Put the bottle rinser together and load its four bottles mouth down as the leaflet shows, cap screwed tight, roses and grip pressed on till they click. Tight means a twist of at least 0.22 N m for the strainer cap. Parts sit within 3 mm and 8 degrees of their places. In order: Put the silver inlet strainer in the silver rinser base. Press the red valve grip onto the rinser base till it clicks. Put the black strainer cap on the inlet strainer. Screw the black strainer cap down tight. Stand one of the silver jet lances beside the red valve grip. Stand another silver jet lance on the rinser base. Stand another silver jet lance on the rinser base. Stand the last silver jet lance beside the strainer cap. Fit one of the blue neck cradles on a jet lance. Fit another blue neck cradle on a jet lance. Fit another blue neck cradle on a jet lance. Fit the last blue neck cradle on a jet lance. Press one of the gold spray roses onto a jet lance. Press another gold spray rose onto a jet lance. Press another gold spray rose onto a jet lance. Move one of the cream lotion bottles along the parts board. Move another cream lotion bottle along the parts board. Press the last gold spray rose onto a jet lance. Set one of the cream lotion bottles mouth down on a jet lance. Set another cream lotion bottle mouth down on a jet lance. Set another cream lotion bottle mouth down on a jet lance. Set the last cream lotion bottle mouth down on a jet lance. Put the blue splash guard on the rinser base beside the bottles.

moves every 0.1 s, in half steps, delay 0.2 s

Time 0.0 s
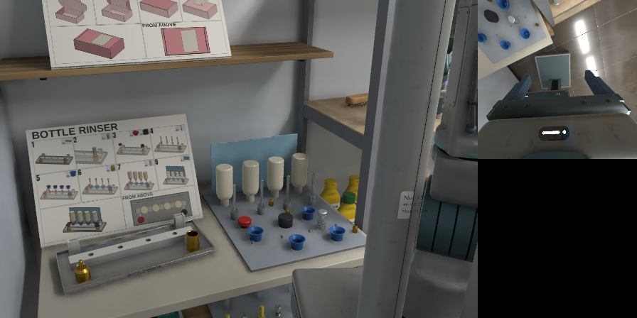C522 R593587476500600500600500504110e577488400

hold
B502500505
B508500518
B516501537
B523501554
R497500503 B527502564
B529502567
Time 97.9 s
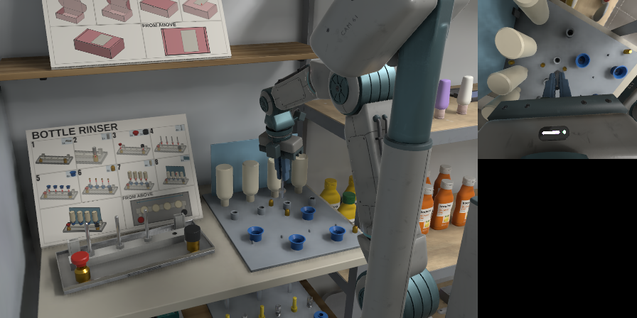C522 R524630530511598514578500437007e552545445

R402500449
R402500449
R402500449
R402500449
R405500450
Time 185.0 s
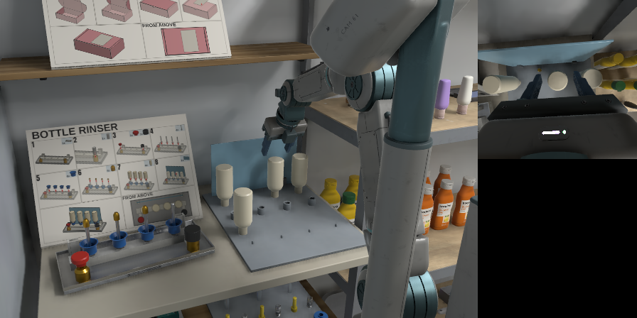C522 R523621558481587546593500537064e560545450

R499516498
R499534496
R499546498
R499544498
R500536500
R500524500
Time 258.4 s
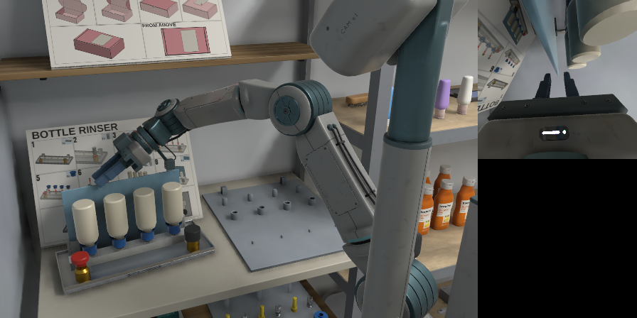C522 R415609484425554461545499411025e527558456

R530454421502500499500
R534450409
R533452412500500500500
R526462430
R519474451498498499500
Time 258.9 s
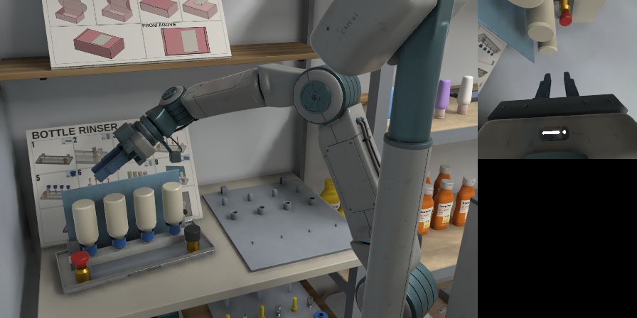C522 R422598465426555462545500411025e537548444

R509488474
hold
R500500500500500500500
hold
hold
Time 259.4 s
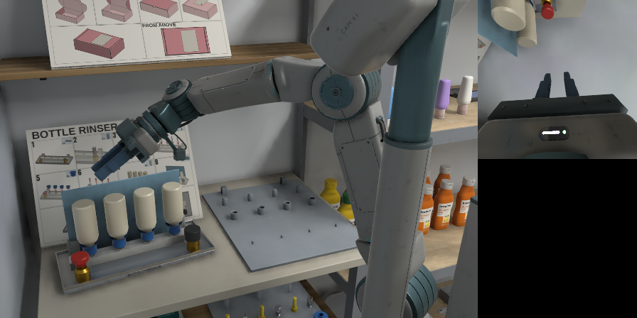C522 R425593457426555461546499411025e543544436

hold
hold
hold
hold
hold
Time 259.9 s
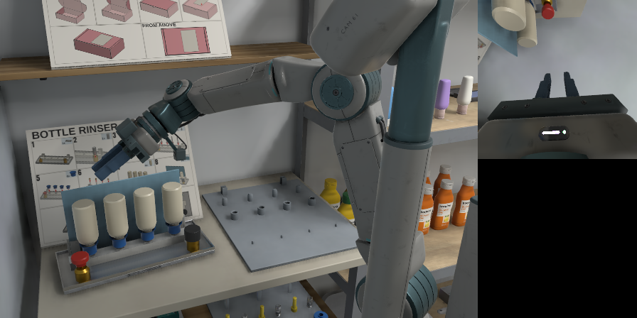C522 R425593457426555461546499411025e543544436

hold
hold
hold
hold
hold
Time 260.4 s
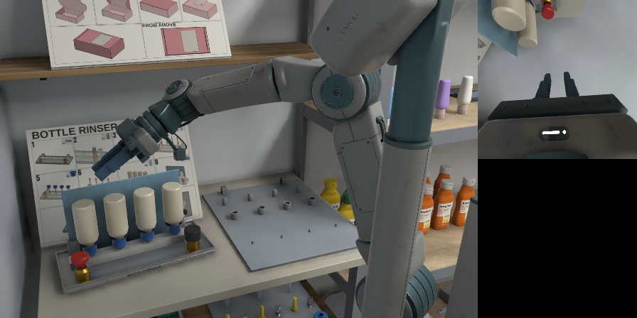C522 R425593457426555461546499411025e543544436

done
